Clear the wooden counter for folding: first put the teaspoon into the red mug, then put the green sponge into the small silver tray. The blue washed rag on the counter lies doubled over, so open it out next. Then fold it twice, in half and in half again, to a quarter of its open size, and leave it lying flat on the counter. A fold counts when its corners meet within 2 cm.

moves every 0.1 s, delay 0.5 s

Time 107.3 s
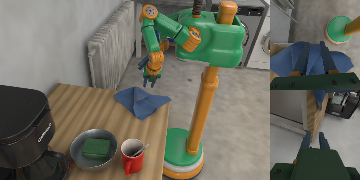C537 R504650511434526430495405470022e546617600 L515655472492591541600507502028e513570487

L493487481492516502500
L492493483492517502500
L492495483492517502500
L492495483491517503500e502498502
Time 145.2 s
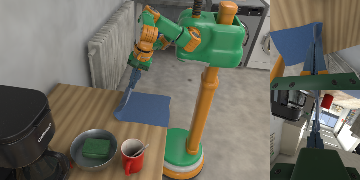C537 R505624465481501402593531482002e544637565 L497623424472596507408471525002e513566471

R521520497506497517500 L522519497502500510500
R520519497506496517500 L521519497502500509500
R519518497506496517500 L519518497503501509500
R518519498506496518500 L518518498503500509500
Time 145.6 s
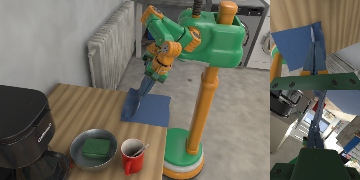C537 R517634462485507401581559492002e548639566 L509634422456589512414455523002e516564461

R517518498506496518500 L517518498502500508500
R516518498507496517500 L516518498501500508500
R515517498506496517500 L515517498501500507500
R514517498506496517500 L515516498502500507500
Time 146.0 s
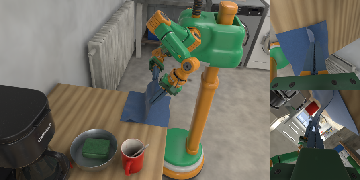C537 R524641461487511402565576500002e551641567 L516641420445582515421443522002e522566445

R513517498506495517500 L514517499502500506500
R513517498506495517500 L513517499501500506500
R512517498506495517500 L512516499501499505500
R511516499506495516500 L511514499501499505500
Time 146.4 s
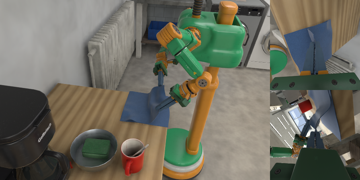C537 R532650460489518402540591512002e553642567 L524650418434573518430431520002e531573432

R506509500504497510500 L506508499
R502503501 L502503500
L500500501500500500500
hold
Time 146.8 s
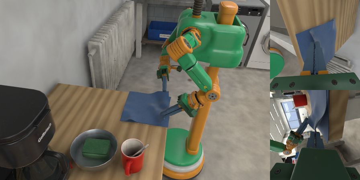C537 R537658458491524403514596522002e554643567 L529657418427566520437425517002e540582424

hold
R500500501500500501500 L501500501
R500499501500500501514 L501500501500500500516
R501498501 L501499501
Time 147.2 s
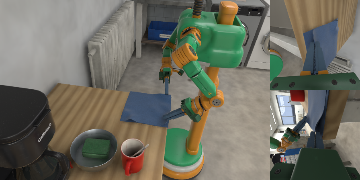C537 R538659458491526404508596525002e554643566 L530659417426565520438424517002e542585422

R501497501 L500497501
R500498501
R500498502 L502499500
R502498512 L513498498
R503499523500499500500 L523496497
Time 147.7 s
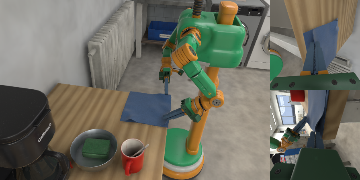C537 R538658458491525404507597525015e554643566 L530659417426564520438424517013e542585422

R503502528500495501500 L523491499498499495500
R502506529499491502500 L518487500497497488500
R499509529499489503500 L508484502497496484500
R496510528500489503500 L499484504497495483500
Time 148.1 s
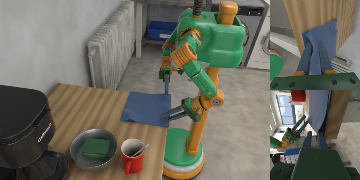C537 R538658460491526404507596525016e555643568 L532658416426565520438424517018e543585422

R495508520501493502500 L494487506499492484500
R497504509 L493490509501489486500
L492494510502488488500
L490497511504486490500
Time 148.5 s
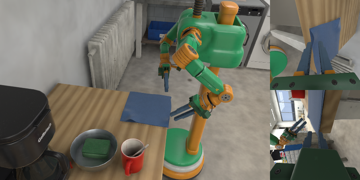C537 R539659471499525403503597525016e543632580 L540653416434573516429432517018e539581425

R501500501 L487499512504485491500
L487500512504485492500
L487500512504484492500
L487500512505484492500
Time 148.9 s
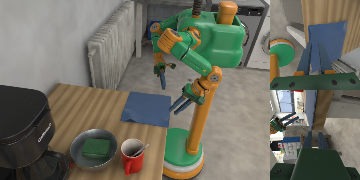C537 R537662477506525403498597525016e534622580 L537648419451587507413451507018e525573437

L488499511504485492500
L488499511504484491500
L488499512504484492500
L488500512504484492500
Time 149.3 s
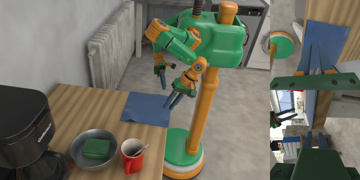C537 R537662477506526404498597526016e534621580 L530648424465594501408465481018e516571451

L488500511504484493500
L488501511503484494500
L490503510503483494500
L490504509502482495500
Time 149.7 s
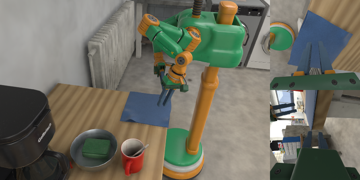C537 R537662477506526404498597526016e534622580 L524648429478597500412480458018e510573467

L491504508502482496500
L492505508501482497500
L492507507501482497500
L492507506500482497500
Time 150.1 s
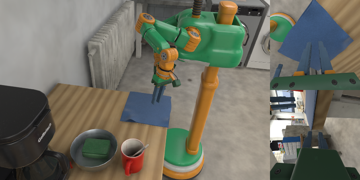C537 R537662477506526404498597526016e534622580 L519649433489599500423492436018e508576479

L492507506500482497500
L493506506500483497500
L496504504501489499500
L499501502
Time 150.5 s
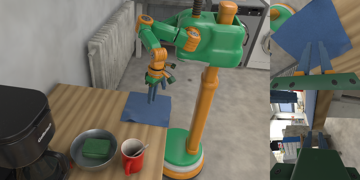C537 R537662477506526404498597526016e534622580 L515652437496600500443497418018e508581485

hold
hold
hold
hold
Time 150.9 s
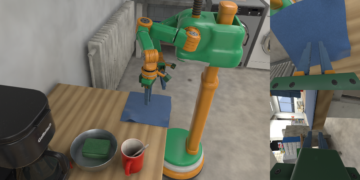C537 R537662478506526404498597526016e534622580 L512654439500600500463500407018e508584488

L502499501
R502499501
hold
hold
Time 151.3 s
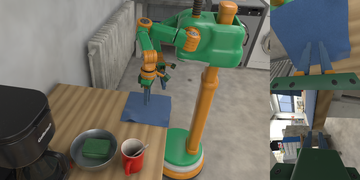C537 R537662477506526404498597526016e534622580 L512654439500600500463500407018e508584488

hold
L502511502499500500540
L502521503499500500540
R501500501 L502520502500500500540
L501515501500500500528
L501507500
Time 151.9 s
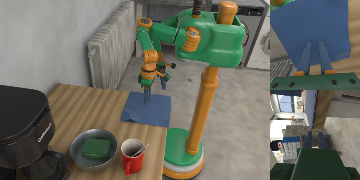C537 R538662478506526404498597526016e534622580 L512654439500600500463500407018e508584488

hold
hold
hold
hold
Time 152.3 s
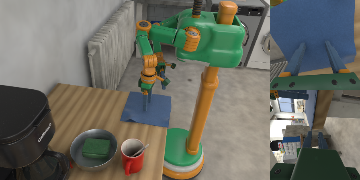C537 R537662478506526404498597526016e534622580 L512662439500600500463500407069e508589488

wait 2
L497503497500507500500
L493503495500515500500
L491503493500518500500
L491503493500519500500
L491503493500519501500
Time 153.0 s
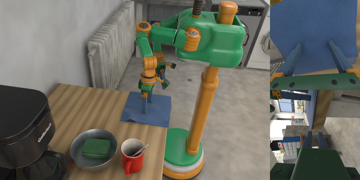C537 R538662478506526404498597526016e534621580 L512662439500600500464500407069e508589488

L492503493500518501500
L495503495500518500500e499499495
L497503497499519500500
L499503498500518500500
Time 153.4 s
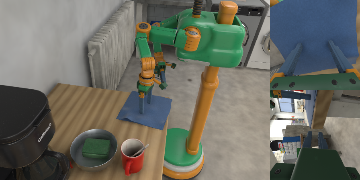C537 R538662478506526404498597526016e534621580 L509662437500600500442500418069e507589486

L500503499500518500500
L501503500500519500500
L501503501500519500500
L501503501500518500500
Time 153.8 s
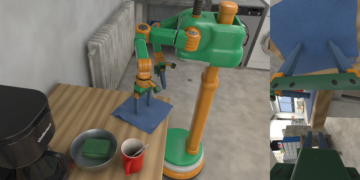C537 R538662478506526404498597526016e534621580 L506662435500600500425500434069e507589484

L502503500500518500500
L502503500500519500500
L503503501500519500500
L505503503500518500500
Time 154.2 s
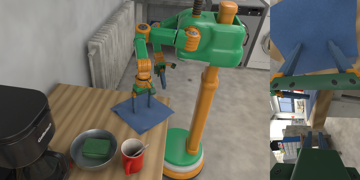C537 R538662478506526404498597526016e534621580 L506662435500600500410500457069e507589484

L507503505500518500500
L509503506500519500500
L511503507500519500500
L512503508500518499500
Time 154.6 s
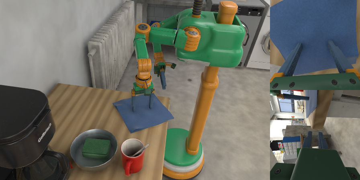C537 R538662478506526404498597526016e534621580 L507662436500600499402500483069e507589485

L514503509501518499500
L517503511501516499500
L517503512500512499500
L512503509500507499500
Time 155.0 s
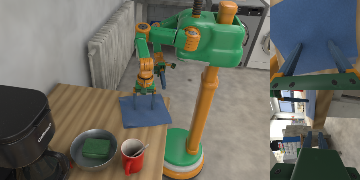C537 R538662478506526404498597526016e534621580 L509662438499600499400499509069e507589487

hold
hold
hold
R501500500500500500534 L505486496501499503490
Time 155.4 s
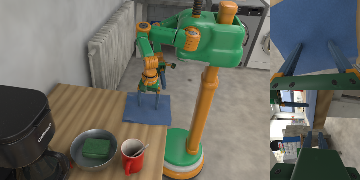C537 R538662478506526404498597526016e534621580 L516662442499600499406500535069e508589491

L510472490502498507490e498476480
L515477483504496511490
L519490477505495514500
L520496475504495516500
